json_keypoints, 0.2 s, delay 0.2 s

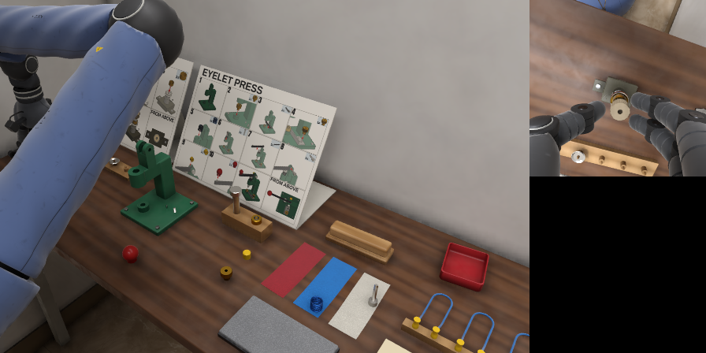R 537 303 95, 0 1 -100, -28 96 1, 30, tips 0 -27 176, 15 26 178, -15 26 178. Base. Camera 103 -750 763, 63 51 -58, 63 -78 0
{"arm": {"points": [537.0, 302.1, 215.4, 544.3, 278.8, 95.2, 530.3, 327.2, 95.5], "thumb": [0.0, -27.1, 176.4], "index": [15.2, 25.7, 178.0], "middle": [-15.2, 25.8, 178.0]}, "base": [0.0, 0.0, 0.000]}

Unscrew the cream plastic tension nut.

{"arm": {"points": [534.2, 303.2, 215.6, 526.4, 279.6, 95.4, 543.5, 327.6, 95.7], "thumb": [0.0, -26.4, 176.7], "index": [15.2, 25.6, 178.0], "middle": [-15.2, 26.0, 177.6]}, "base": [0.0, 0.1, 0.000]}
